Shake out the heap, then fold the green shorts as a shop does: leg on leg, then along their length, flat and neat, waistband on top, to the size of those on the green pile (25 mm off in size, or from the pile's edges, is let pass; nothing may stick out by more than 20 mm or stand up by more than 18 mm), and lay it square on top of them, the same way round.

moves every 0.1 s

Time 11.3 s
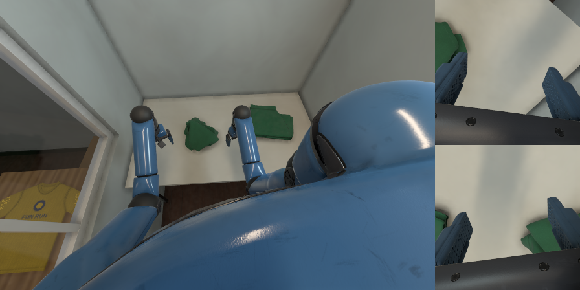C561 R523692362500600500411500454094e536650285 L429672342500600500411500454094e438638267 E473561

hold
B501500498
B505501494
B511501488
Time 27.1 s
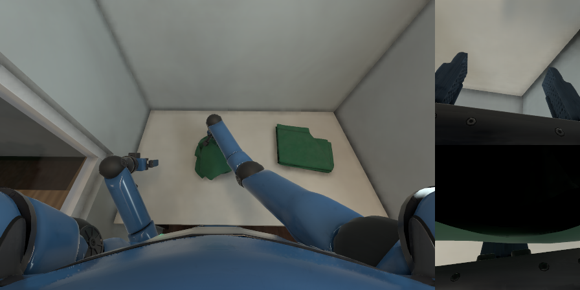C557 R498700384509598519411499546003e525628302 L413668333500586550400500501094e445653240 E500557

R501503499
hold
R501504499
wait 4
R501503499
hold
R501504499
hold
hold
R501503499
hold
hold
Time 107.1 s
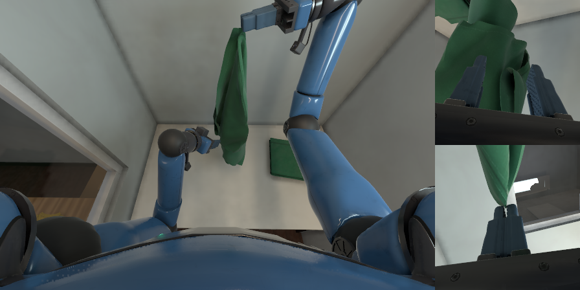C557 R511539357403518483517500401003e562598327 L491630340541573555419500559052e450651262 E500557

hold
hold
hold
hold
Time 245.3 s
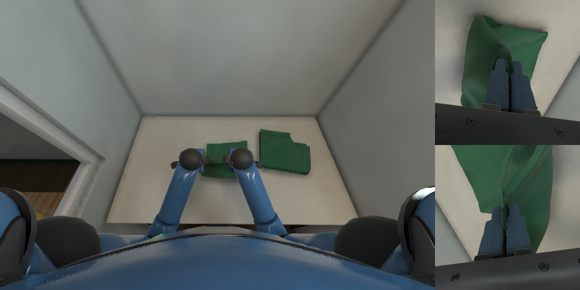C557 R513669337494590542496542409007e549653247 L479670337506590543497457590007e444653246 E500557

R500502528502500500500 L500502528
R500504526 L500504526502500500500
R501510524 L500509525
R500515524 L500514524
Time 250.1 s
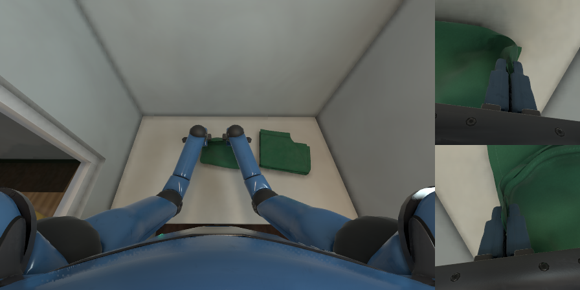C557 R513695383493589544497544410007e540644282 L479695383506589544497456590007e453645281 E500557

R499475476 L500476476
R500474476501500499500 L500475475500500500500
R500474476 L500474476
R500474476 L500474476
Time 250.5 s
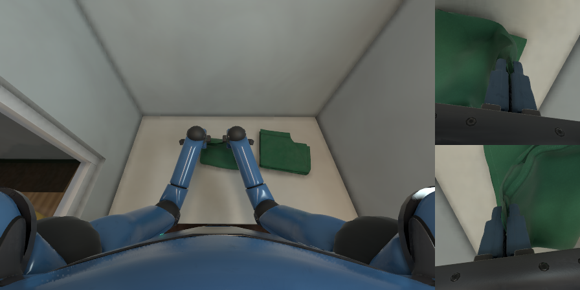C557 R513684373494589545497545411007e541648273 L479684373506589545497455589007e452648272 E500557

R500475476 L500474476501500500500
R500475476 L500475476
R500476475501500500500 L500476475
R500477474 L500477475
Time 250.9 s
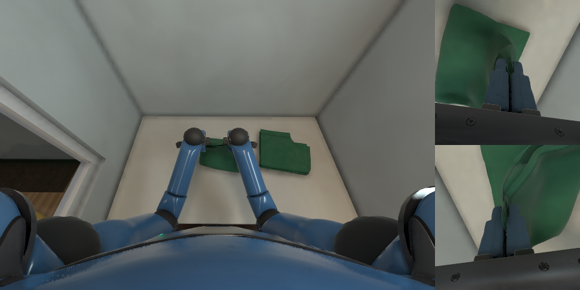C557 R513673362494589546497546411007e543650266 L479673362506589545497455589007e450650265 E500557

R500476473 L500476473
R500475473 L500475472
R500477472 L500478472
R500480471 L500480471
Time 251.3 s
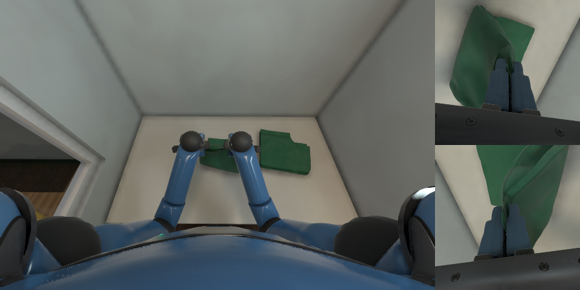C557 R513663350494588546497546411007e544651260 L479663350506589545497455589007e449652260 E500557

R500485470 L500485470
R500490469499500500500 L500491469
R500495467 L500495468499500500500
R500498466498500500500 L500498467
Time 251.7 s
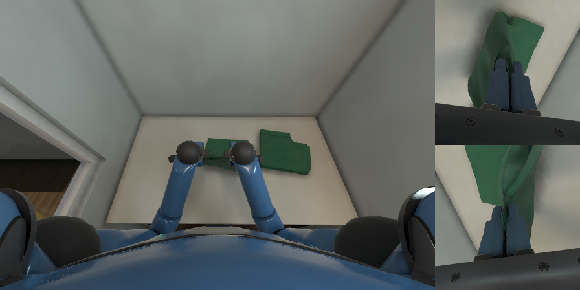C557 R513659336494589545497545411007e547653252 L479659336506589545497455589007e447653252 E500557

R500499466498500500500 L500499466498500500500
R500499467498500500500 L500499466498500500500
R500499472 L500500472
R500499480 L499500480499500500500
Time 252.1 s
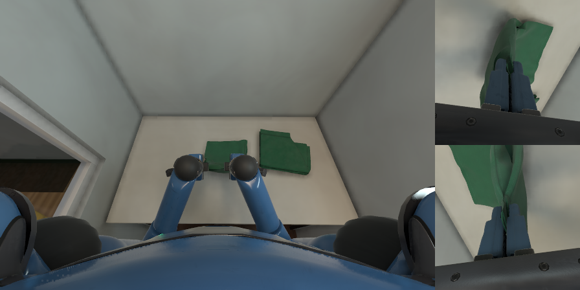C557 R513659322494590543497543410007e551653244 L479659322506590543497457590007e442653242 E500557

R500500490 L499499490
hold
L500500500
hold
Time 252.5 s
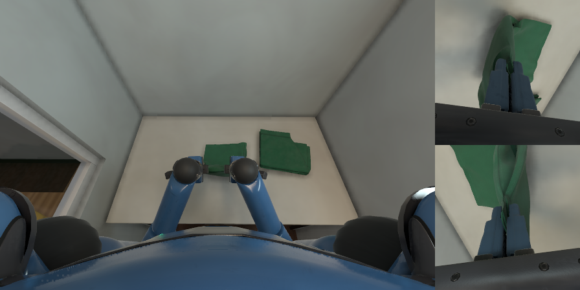C557 R513659321494590543497543410007e553653242 L479659321507590542497458591007e441653240 E500557

hold
R500499499
hold
L500500500
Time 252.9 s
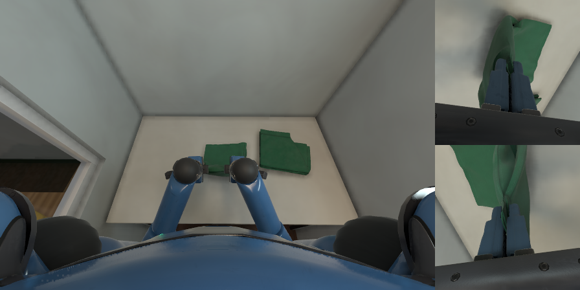C557 R513659321494590543497543410007e552653242 L479659321507590542497458591007e441653241 E500557

hold
hold
hold
hold
R500498506 L500498506
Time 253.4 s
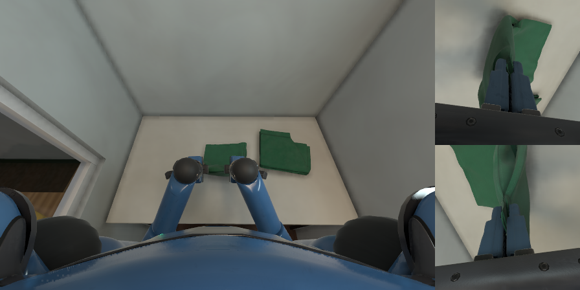C557 R513659321494590543497543410007e552653242 L479659321507590542497458591007e441653240 E500557

R500497514 L500498514
R500498522 L500498523
R500498528 L500499529501500501500
R500499530 L500499531
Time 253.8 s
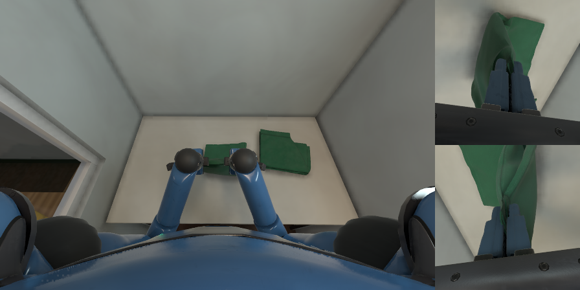C557 R513658330494590543497543410007e548653249 L479659330506590543497457590007e445653248 E500557

R500500530501500500500 L501499530
R500501529 L501501529
R500503529 L500504529501500500500
R500506528 L500507528
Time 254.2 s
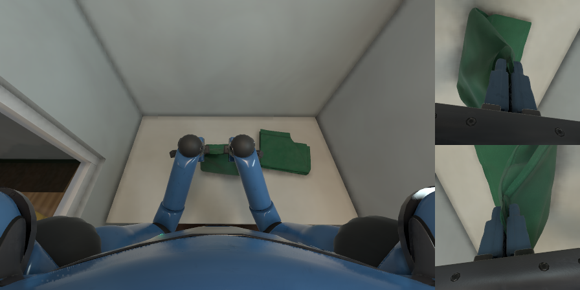C557 R513659344494590543497543410007e544652259 L479660344506590543497457590007e449652258 E500557

R500509527 L500509527
R500513525 L500512524500500500500
R500516523500500500500 L499516522
R500520521 L500520522500500500500
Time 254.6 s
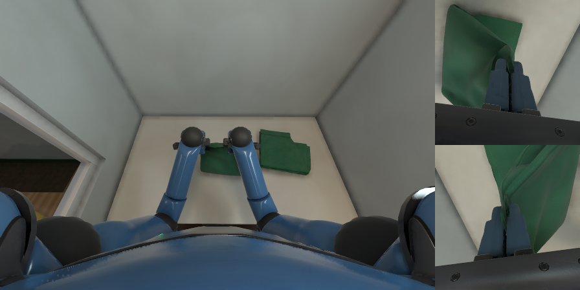C557 R513666355494590542497542409007e543650265 L479666355506590543497458591007e451651264 E500557

R500522520500500500500 L500522521
R500522520 L500522520
R500522520500500501500 L500522520500500500500
R500521520499500501500 L500521520499500500500
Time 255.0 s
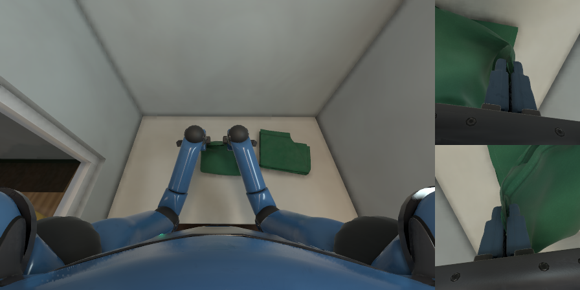C557 R513676365493591542497542409007e542649269 L479676365506591542497458591007e451649269 E500557

R500521520499500500500 L500521520
R500521521 L500521520500500500500
R500521520499500500500 L500521520499500500500
R500521519 L500521520
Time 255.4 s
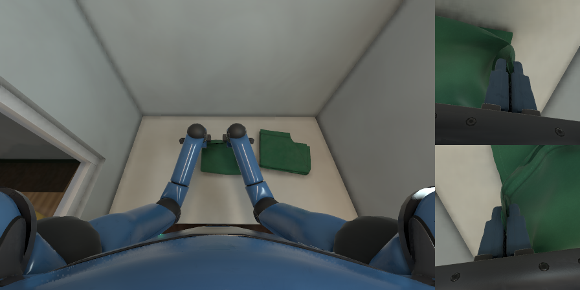C557 R513686374494592540497540408007e541647276 L479686374506592540497460592007e453647275 E500557

R500521519 L500522519499500500500
R501522518499500500500 L500522518
R501522519 L500521519
R500522519 L500522519500501500500
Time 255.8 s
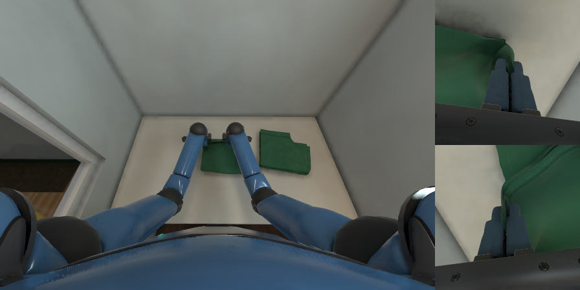C557 R513696383494592538497538408007e539643283 L479696383506592539497462592007e454644283 E500557

R500522518500500500500 L500523518
R500522518 L500523517499500500500
R500522517499500500500 L500521517
R500518513 L500517514
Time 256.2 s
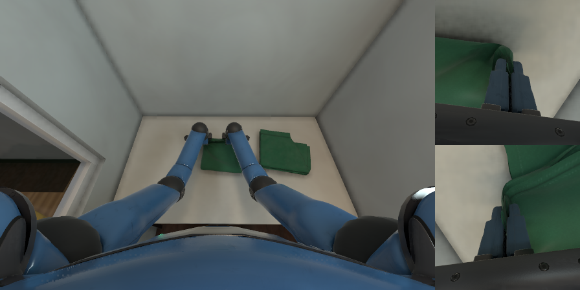C557 R513707391494593537497537407007e537638293 L479707391506593537498463593007e456638293 E500557

R500512509 L499512510
R500506504 L499506505
hold
hold
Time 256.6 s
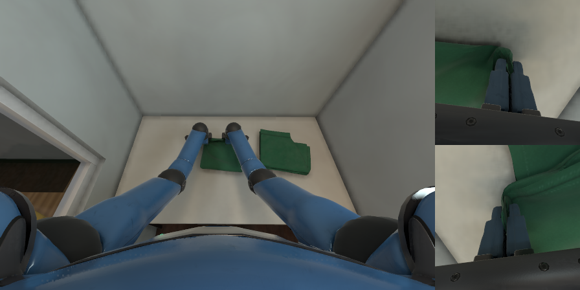C557 R513710393494593537497537407007e537635297 L479710394506593537498463593007e456635297 E500557

hold
hold
R500500501500500500511 L500500500500500500512
hold
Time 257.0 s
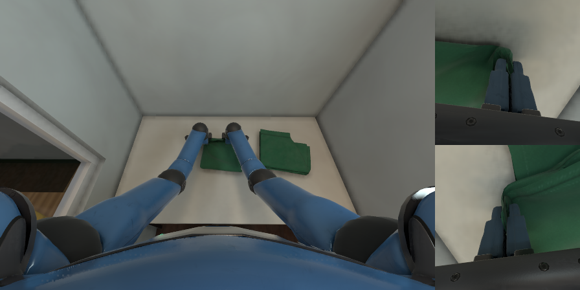C557 R513710393494593537497537407007e537635297 L479710394506593537498463593007e456635297 E500557

hold
hold
hold
hold
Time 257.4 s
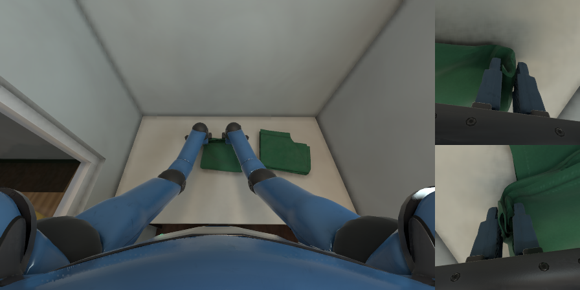C557 R513710394494593537497537407018e537635297 L479710394506593537498463593019e456635297 E500557

hold
hold
R500499499500500500519 L500500500500500500519
hold
R500500500
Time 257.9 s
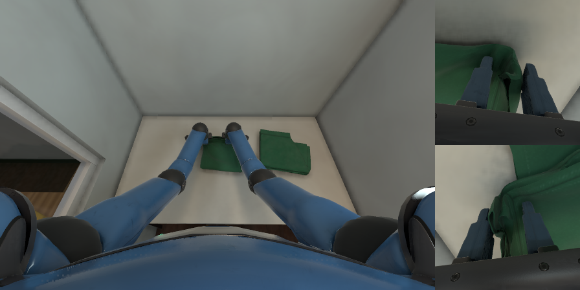C557 R513710393494593537497537407037e537635297 L479710394506593537498463593038e456635297 E500557

hold
R500499500500500500514 L501499500500500500514
R500496502 L501495502
R500492504500500500505 L500491504500500500505
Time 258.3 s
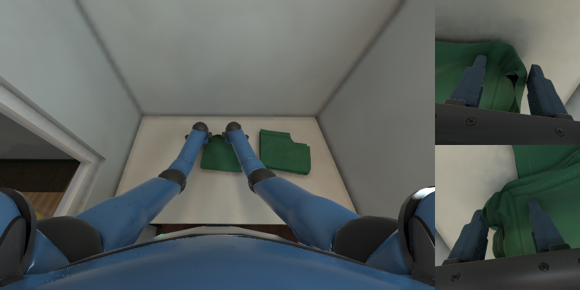C557 R513709394494593537497537407056e537635297 L479709394506593537498463593057e456635297 E500557

R500486507 L499487506
R500482508 L499483508
R502479508 L499479509
R503477507 L498476508
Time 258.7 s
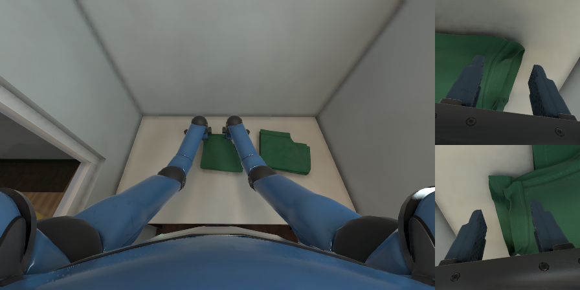C557 R514701398494593537497537407056e537633299 L478701398506593537498463593057e456634299 E500557

R504475504 L495475504
R505475501 L494476501
R504485500 L496485499
R502495500
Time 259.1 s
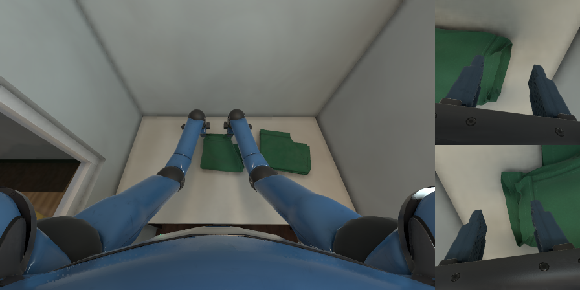C557 R515692399493593537497537407056e538634299 L477693399506593537498463593057e455634299 E500557

hold
R500500500
hold
hold
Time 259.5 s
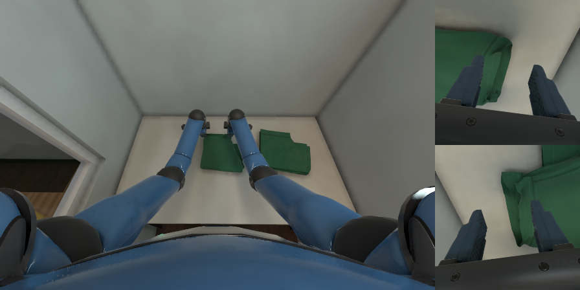C557 R515692398494593537497537407056e538634299 L476693398506593537498463593057e455634298 E500557

R505499492499500500505 L497497493499500500504
R511497485498500500504 L493496486498501500500
R517496477497501500500 L489496478497501500500
R521496470496501501507 L486496472495501500506
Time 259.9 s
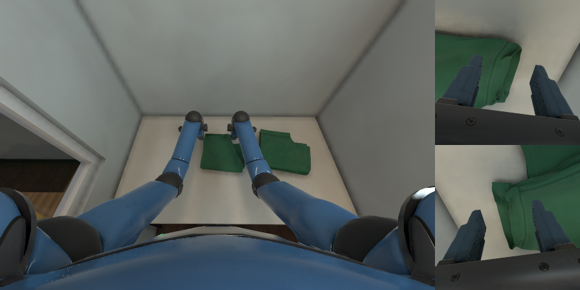C557 R520691392494594534497534406059e540638294 L474692393506594534499466594061e454637294 E500557

R522498467495501501500 L486497470495502500500
R521499466495501500505 L487498470495502500503
R519499466495501500500 L488499469495501500500
R518500466495501500503 L489499470495501500500
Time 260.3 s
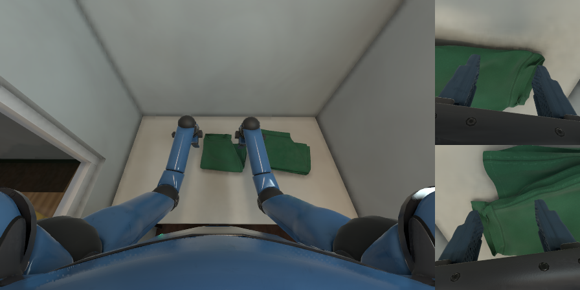C557 R530690376493596527495527404068e545644283 L467690377507596526501473596066e450643285 E500557

R516501465494500500500 L490500470494502500500
R516502464493500500503 L491502469494502501505
R515503464493501500500 L492503469494501501500
R515505463494501500500 L493504469494501500503
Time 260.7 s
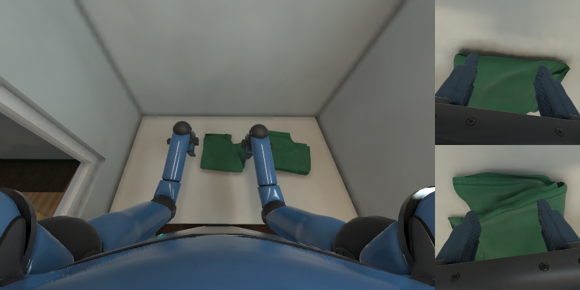C557 R537692359493598518494518402071e548649272 L463691364507598518503482598074e448647276 E500557

R515506463494501500500 L493506469494502500500
R514506465494501500504 L494507469494502500500
R511506472495501500500 L496506475495501500500
R508505479496501500500 L498504483496501500500
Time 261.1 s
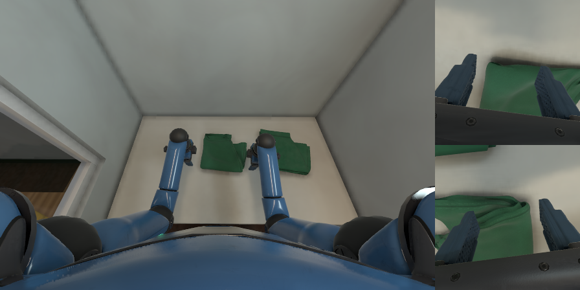C557 R543694346493599510492510401075e550651262 L461694352508599510506490599074e446650269 E500557

R504503489497500500500 L499502491
R501501498 L499501498499500500504
R500500501
L500500500
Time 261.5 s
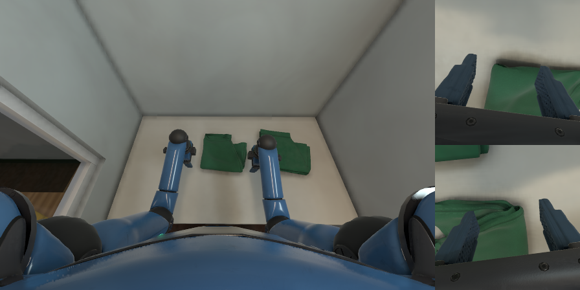C557 R543695344493599508493508401075e550652260 L461694350508599508506491599075e446650267 E500557

hold
hold
hold
hold
hold
